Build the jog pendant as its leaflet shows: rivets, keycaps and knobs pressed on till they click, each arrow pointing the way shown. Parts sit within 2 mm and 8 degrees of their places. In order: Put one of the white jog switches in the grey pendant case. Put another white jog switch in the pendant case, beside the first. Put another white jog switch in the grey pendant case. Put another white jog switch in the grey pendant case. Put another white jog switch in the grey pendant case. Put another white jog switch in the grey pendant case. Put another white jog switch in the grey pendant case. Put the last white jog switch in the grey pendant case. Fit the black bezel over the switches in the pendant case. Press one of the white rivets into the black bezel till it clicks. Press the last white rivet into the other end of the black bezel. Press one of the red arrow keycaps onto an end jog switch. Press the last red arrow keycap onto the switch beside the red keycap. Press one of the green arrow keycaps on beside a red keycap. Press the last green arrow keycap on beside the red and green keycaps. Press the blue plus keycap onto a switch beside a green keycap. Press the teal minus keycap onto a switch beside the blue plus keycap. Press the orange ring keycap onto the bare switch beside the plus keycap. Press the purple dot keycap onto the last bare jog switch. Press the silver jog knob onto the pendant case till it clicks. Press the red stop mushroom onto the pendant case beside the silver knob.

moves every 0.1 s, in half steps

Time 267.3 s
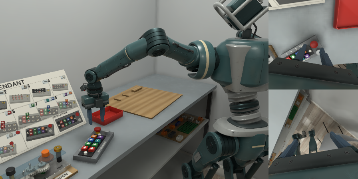C519 R665582604500600501599500517110e732559588 L455612479498600500585501553047e519521457

L477426470500500500540
L474432466500500500540
L480452475500500500540
L487474486500500500532
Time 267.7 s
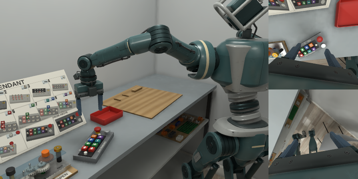C519 R665582604500600501599500517110e732559588 L451597473498600500585501553083e521518456

L495490495
hold
L500500500
hold
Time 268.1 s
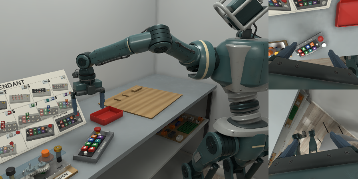C519 R665582604500600501599500517110e732559588 L450594472498600500585501553110e521518456

hold
hold
hold
hold
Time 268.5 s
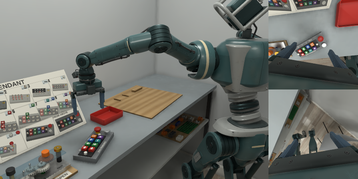C519 R665582604500600501599500517110e732559588 L450594472498600500585501553110e521518456

hold
hold
hold
hold
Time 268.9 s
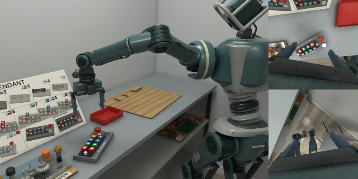C519 R665582604500600501599500517110e732559588 L450594472498600500585501553110e521518456

done
